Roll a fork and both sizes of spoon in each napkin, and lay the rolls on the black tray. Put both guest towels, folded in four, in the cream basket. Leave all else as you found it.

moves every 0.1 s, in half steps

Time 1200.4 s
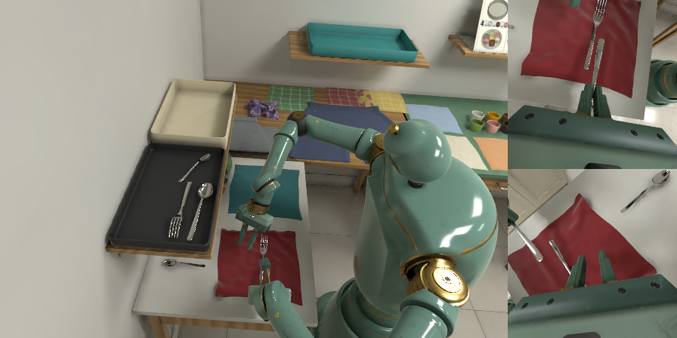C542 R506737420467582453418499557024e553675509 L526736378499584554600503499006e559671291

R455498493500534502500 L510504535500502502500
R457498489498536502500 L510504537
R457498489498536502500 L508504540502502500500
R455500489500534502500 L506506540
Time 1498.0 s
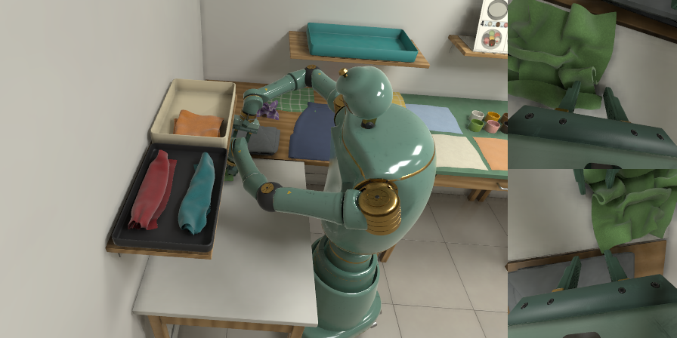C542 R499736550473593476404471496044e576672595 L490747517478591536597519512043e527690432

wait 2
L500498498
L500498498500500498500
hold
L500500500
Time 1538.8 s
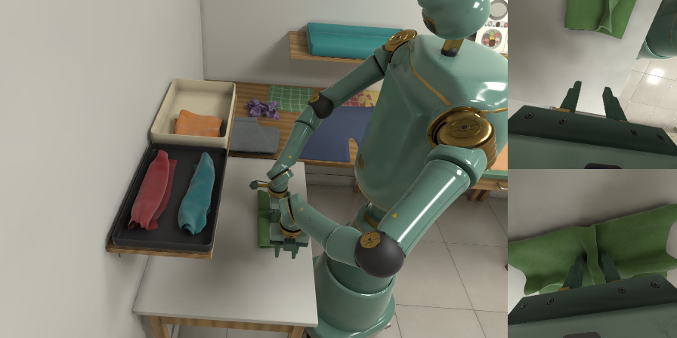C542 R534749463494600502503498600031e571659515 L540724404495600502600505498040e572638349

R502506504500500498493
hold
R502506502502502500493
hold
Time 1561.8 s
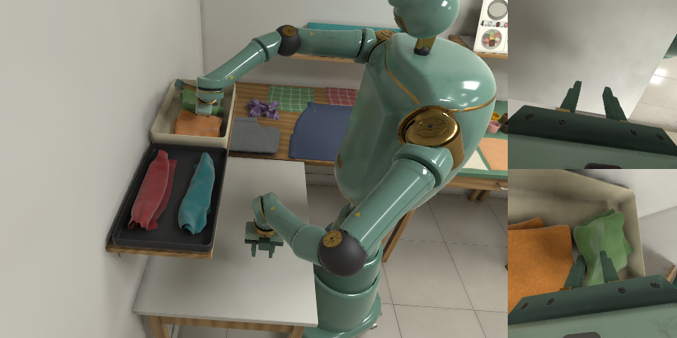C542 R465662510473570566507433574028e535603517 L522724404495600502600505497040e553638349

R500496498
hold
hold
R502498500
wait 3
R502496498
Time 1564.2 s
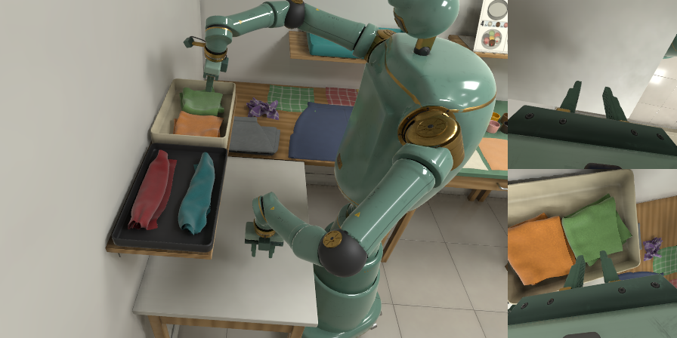C542 R473644515480595524507477597028e541592548 L522724404495600502600505497040e553638349

R519490541466500496500
R514490531474500498500
R509492521482502497500
R505496510
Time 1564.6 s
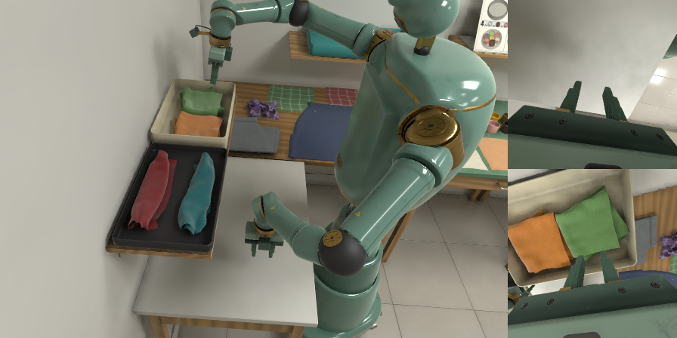C542 R476642522482598505507497600028e547595559 L522724404495600502600505497040e553638349

hold
hold
R500502502500494500540
R500504504502486500540
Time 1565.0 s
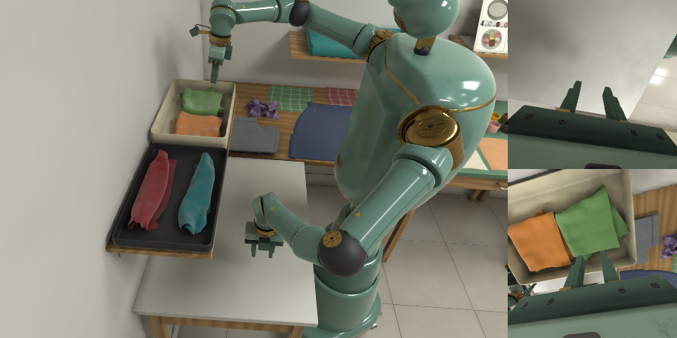C542 R476642523482598504507498600028e547595560 L522724404495600502600505497040e553638349

R500506508504476500540
R499506510504468500513
R499508510506464500500
R499508510506464500500
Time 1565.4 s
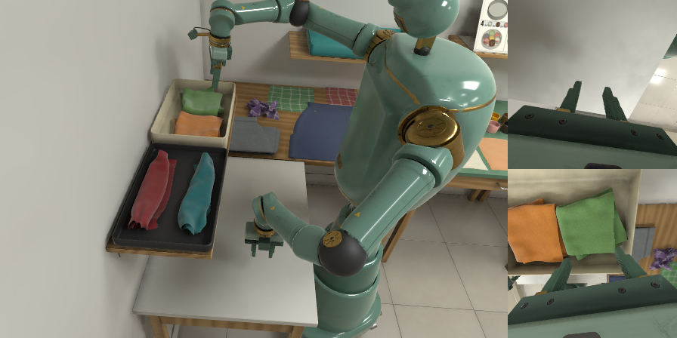C542 R476644525482598503484494599080e547595560 L522724404495600502600505497040e553638349

R499508510506464502500
R499508512504466502500
R501506512504466500500
R501506512506464500500
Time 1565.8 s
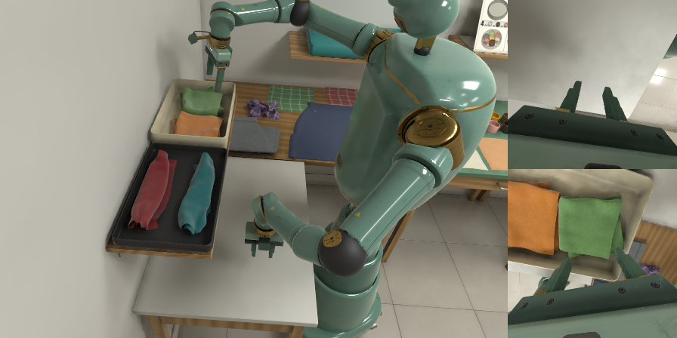C542 R476645527481598502459491591080e548595561 L522724404495600502600505497040e553638349

R501508512506464500500
R499508512506464500500
R499508514506464500500
R499508512504464500500
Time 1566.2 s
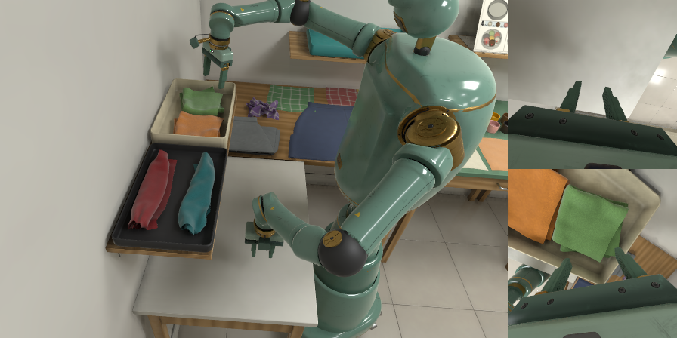C542 R475647529481598501439487578080e549595562 L522724404495600502600505497040e553638349

R499508512504464500500
R499508512506464502500
R499506512506466502500
R499506510506466500500
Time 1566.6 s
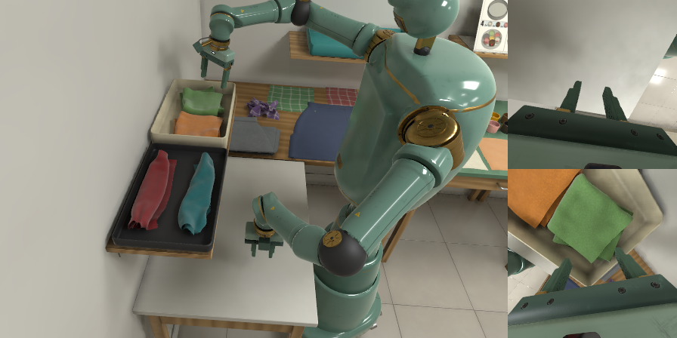C542 R475649532480598500419484556080e549596563 L522724404495600502600505497040e553638349

R499506510506464500500
R501510510504464500500
R503514510504466500500
R505520512504468500500
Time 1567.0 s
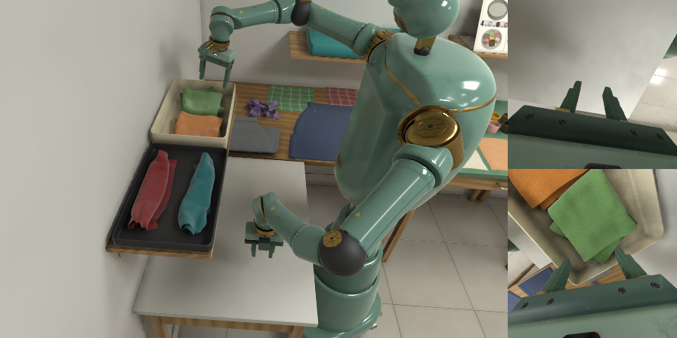C542 R475651534481598498408483535080e550596564 L522724404495600502600505497040e553638349

R503524512506470502500
R501528512506472500500
R501528510504476500500
R502526508502482500500
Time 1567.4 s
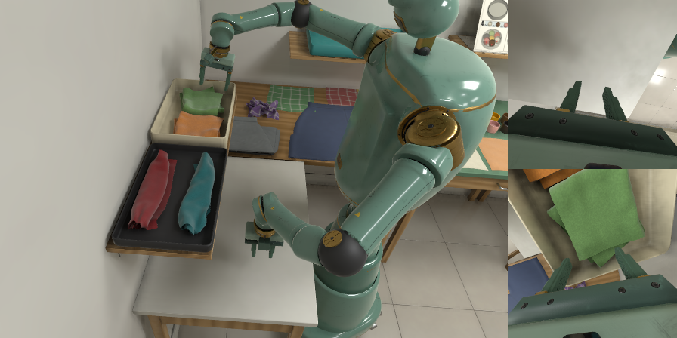C542 R475657536482598498402482512080e550599565 L522724404495600502600505497040e553638349

R502522506502490500500
R500518502500496500500
R500512500
R500508500
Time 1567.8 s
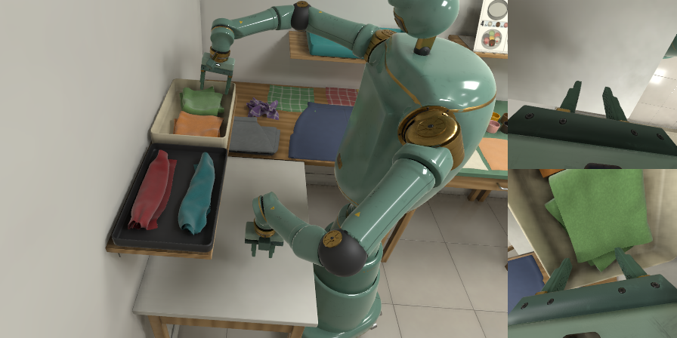C542 R476662537482598497402482507080e550601566 L522724404495600502600505497040e553638349

hold
hold
hold
hold
R500502498
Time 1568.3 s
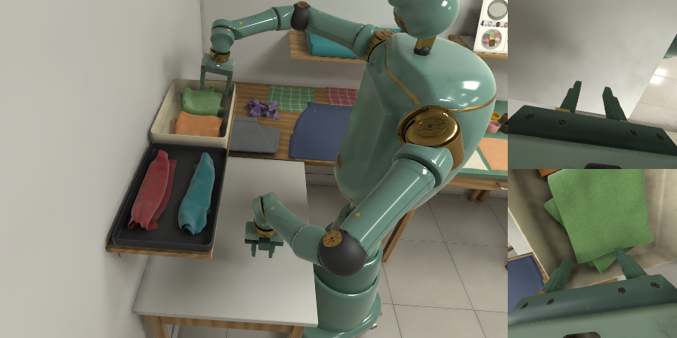C542 R475662537482598497402482507080e550601566 L522724404495600502600505497040e553638349

R500508498
R500512500
R498514500
R496512500
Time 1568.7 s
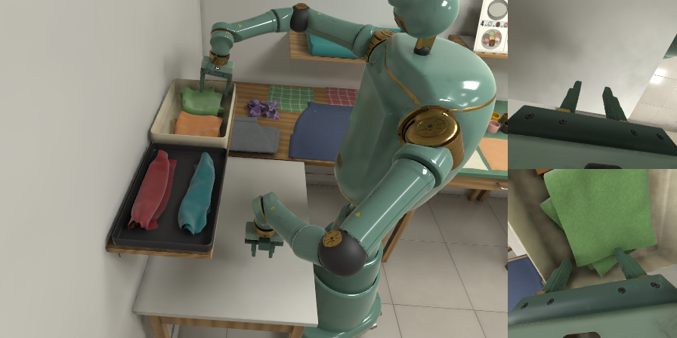C542 R475664537482598497402482507080e550602565 L522724404495600502600505497040e553638349

R494508500
R492502500
R490498499
R490498501
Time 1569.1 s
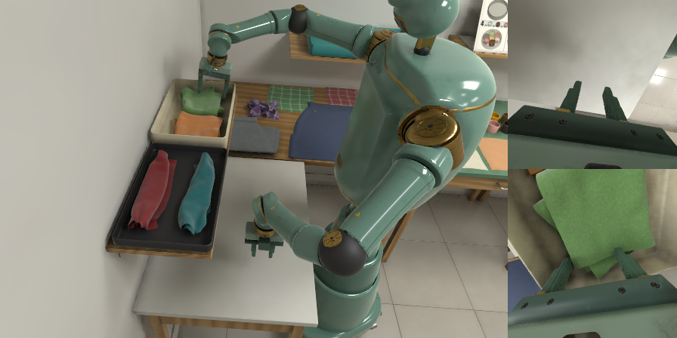C542 R473665537482598497402482507080e549603564 L522724404495600502600505497040e553638349

R492498502
R492496502
R492496502
R494496502
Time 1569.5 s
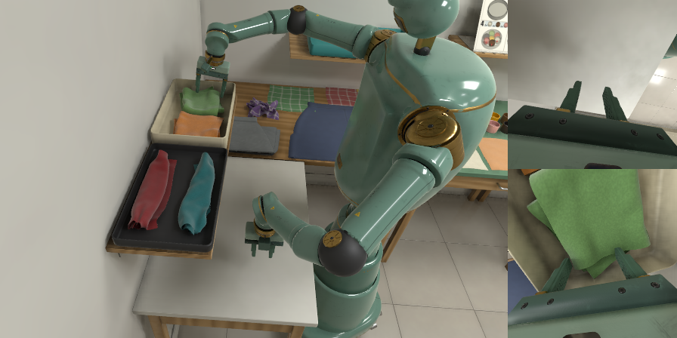C542 R471665537482598497402482507080e548603562 L522724404495600502600505497040e553638349

R494498502
R494498502
R496498502
hold
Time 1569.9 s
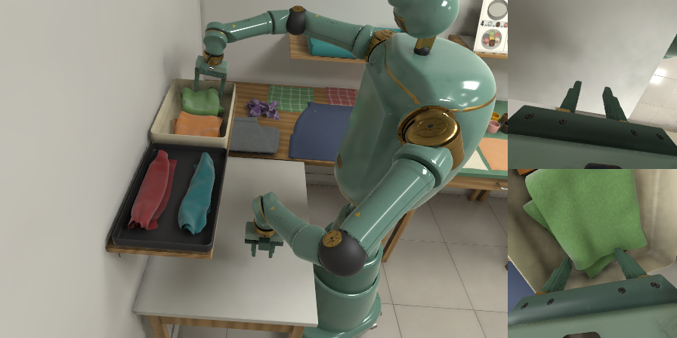C542 R470665538482598497402482507080e547603561 L522724404495600502600505497040e553638349

hold
R496498500500500500512
R490500501
hold
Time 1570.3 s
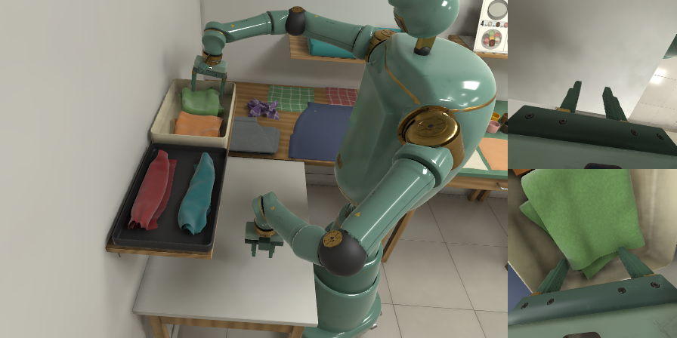C542 R469665538482598497402482507092e546603560 L522724404495600502600505497040e553638349

hold
hold
hold
hold
hold
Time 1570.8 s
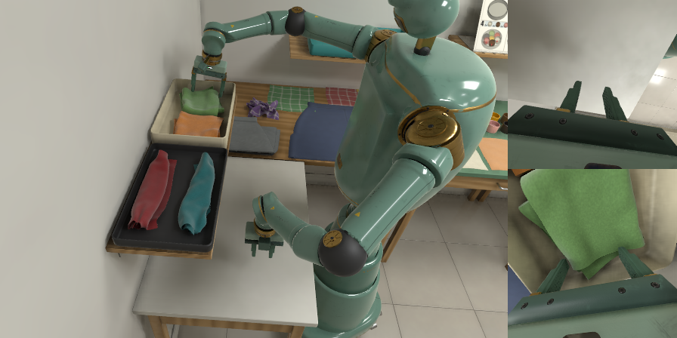C542 R469665538482598497402482507092e546603559 L522724404495600502600505497040e553638349

R494498500500500500512
R490496499
hold
hold
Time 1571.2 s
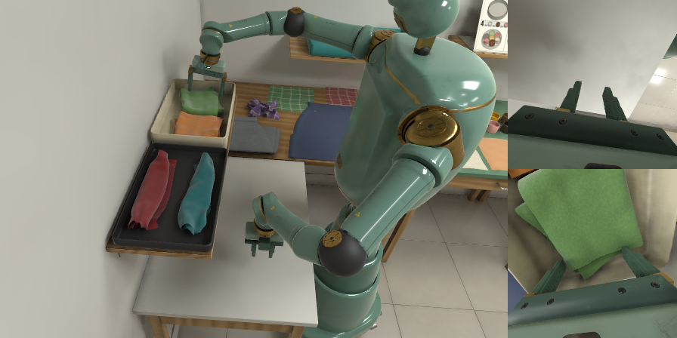C542 R467665538482598497402482507104e545603558 L522724404495600502600505497040e553638349

hold
R500500502
hold
hold
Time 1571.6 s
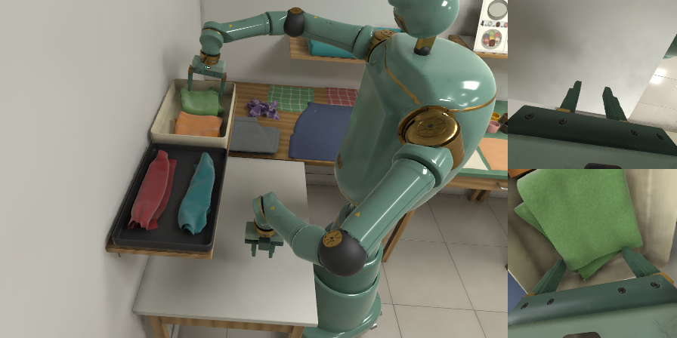C542 R467665538482598497402482507104e545604558 L522724404495600502600505497040e553638349

hold
R498498498500500502505
R496496498
R494496498
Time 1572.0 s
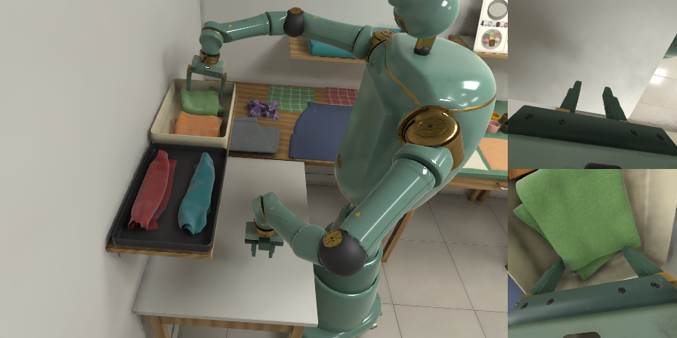C542 R466664538481598497402481507109e545604557 L522724404495600502600505497040e553638349

R494496498
R494498498500500498500
R494498498502498498500
R494498498502494498500
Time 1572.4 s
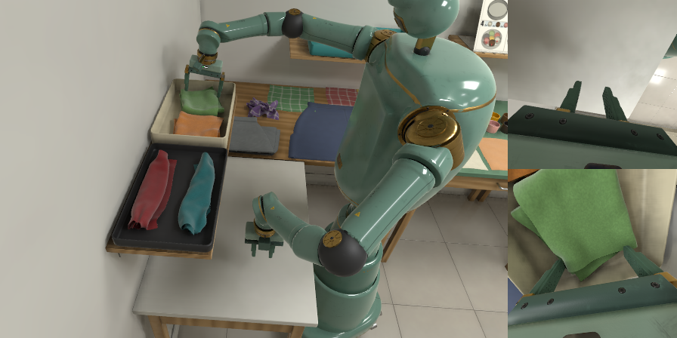C542 R465664537482598498402482506109e543604555 L522724404495600502600505497040e553638349

R494496498500494498500
R496498498500496496500
R496498498502496498500
hold
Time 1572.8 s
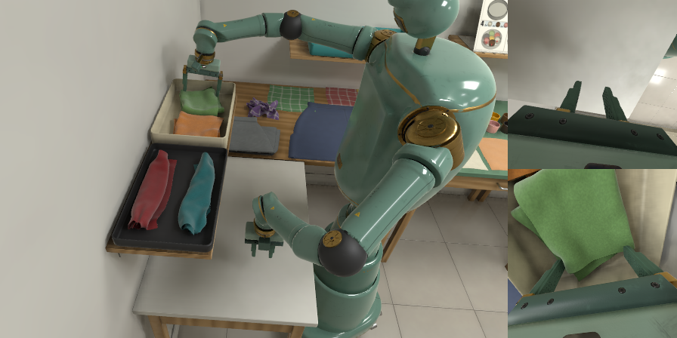C542 R464664537484599497401484502109e542604551 L522724404495600502600505497040e553638349

hold
hold
R502496500
R502494500
R502490500
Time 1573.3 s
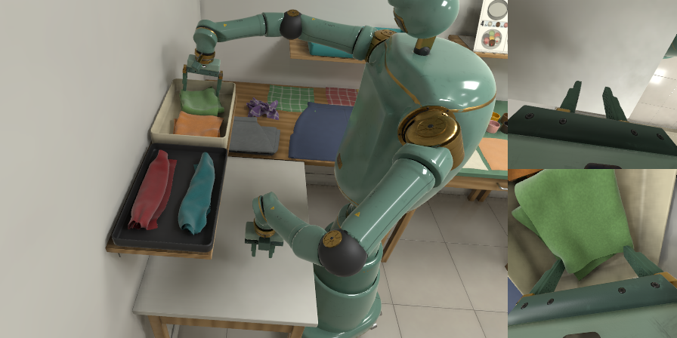C542 R464663537484599498401484502109e542603551 L522724404495600502600505497040e553638349

R504486498
R504482496
R504480496
R508476496
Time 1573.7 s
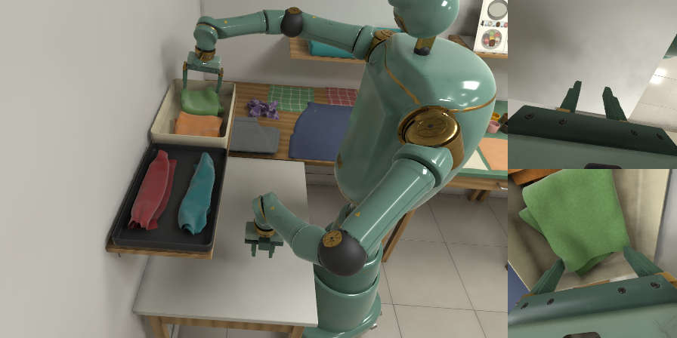C542 R464660536484599498401484502109e542601552 L522724404495600502600505497040e553638349

R512472493500502498500
R513470489498508498500
R517468483498516498500
R523468479496526498500
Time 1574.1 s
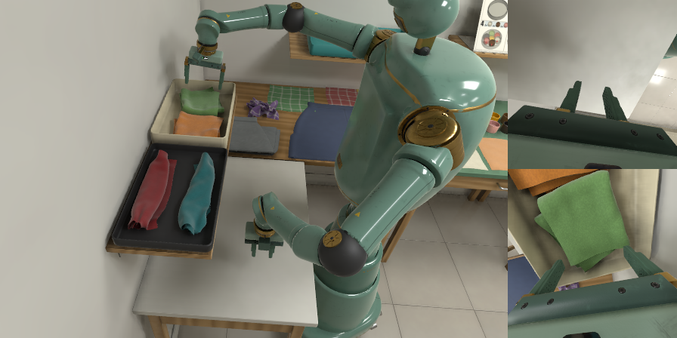C542 R466655534485599498401485506109e543598554 L522724404495600502600505497040e553638349

R525466476496532498500
R526466474496534498500
R524466474496532498500
R521472479496526498500
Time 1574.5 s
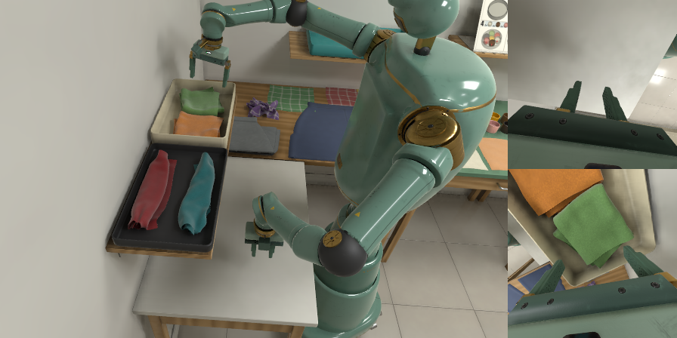C542 R472647529485599498406486532109e545593556 L522724404495600502600505497040e553638349

R515480485498520498500
R510490493498512498500
R504496498
R502498500500500500500
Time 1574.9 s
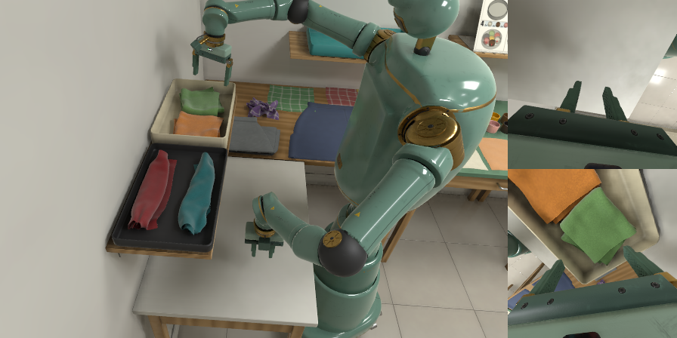C542 R474644527486599498410488541109e546592557 L522724404495600502600505497040e553638349

hold
hold
R514498501500502500500
R530494500498506502500
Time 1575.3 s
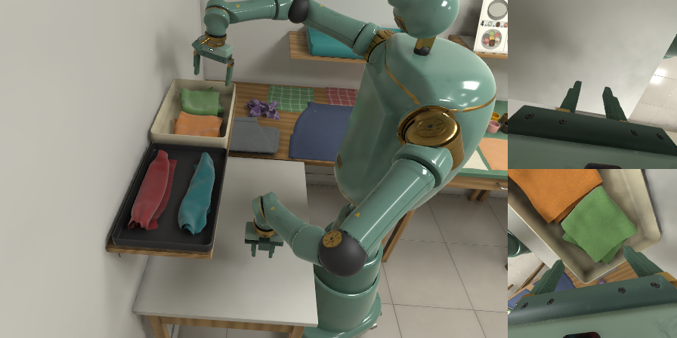C542 R475644527486599499410487542109e546592557 L522724404495600502600505497040e553638349

R552490499498508504500
R570486496498512502500
R576484495498514502500
R576484495498514502500
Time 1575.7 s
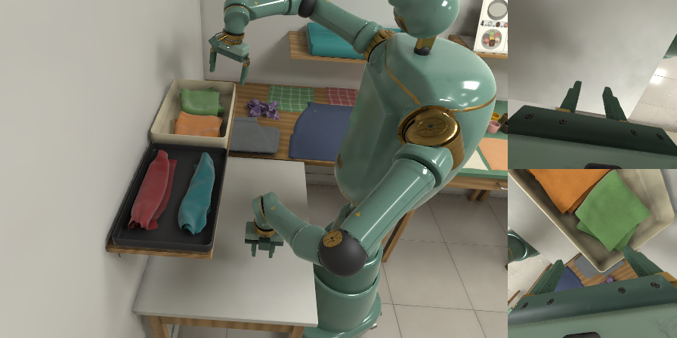C542 R489641526482598499415485550109e554590568 L522724404495600502600505497040e553638349

R578490495498512502500
R580494495498512502500
R580500497498512502500
R580504497498510500500
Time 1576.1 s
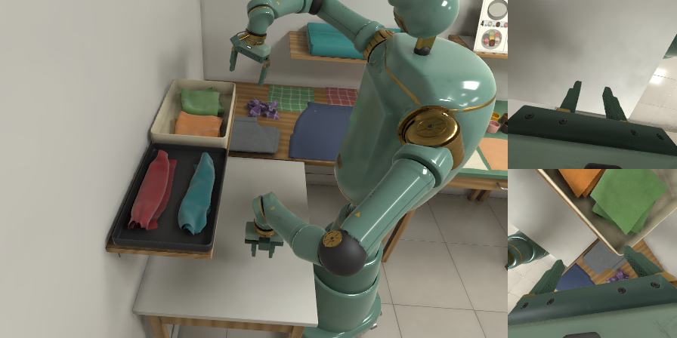C542 R506640525479598500420483557109e564590577 L522724404495600502600505497040e553638349

R578506493498510500500
R574506491498510502500
R558504494498508502500
R540502498
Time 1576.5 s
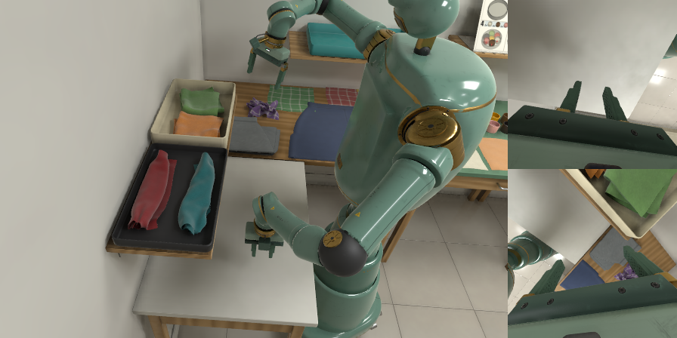C542 R520642524477597500424483563109e571592583 L522724404495600502600505497040e553638349

R522502499500502498500
hold
hold
hold
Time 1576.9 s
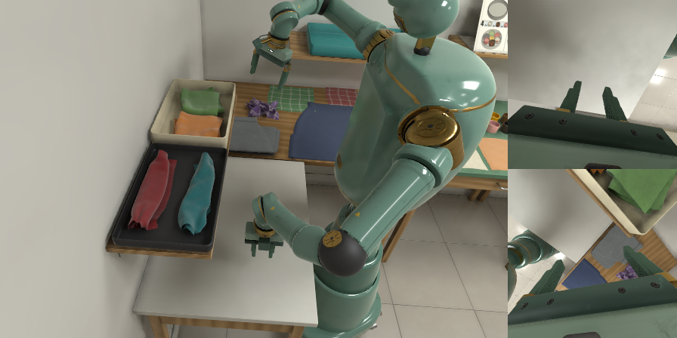C542 R521642524478598500424483563109e572592584 L522724404495600502600505497040e553638349

hold
hold
hold
hold
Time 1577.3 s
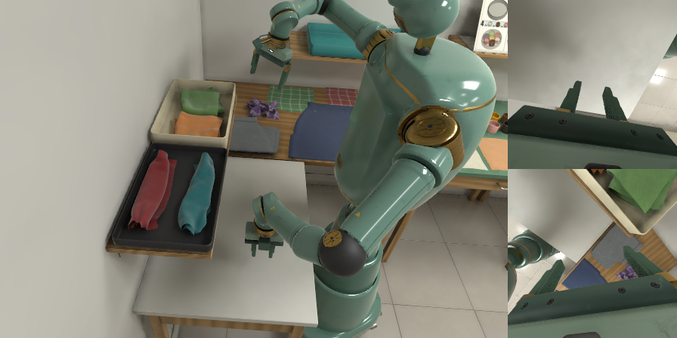C542 R521642524478598500424483563109e572592584 L522724404495600502600505497040e553638349

hold
hold
hold
hold
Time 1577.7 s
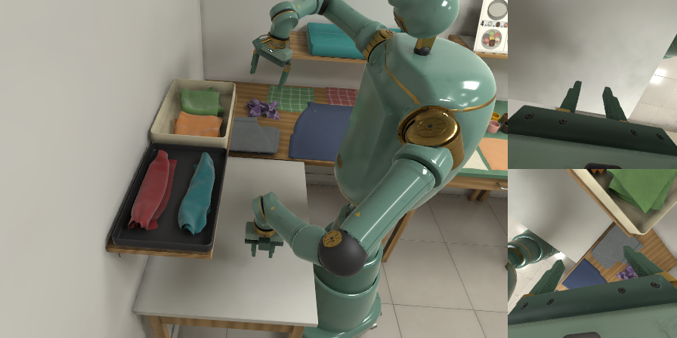C542 R521642524478598500424483563109e572592584 L522724404495600502600505497040e553638349

done
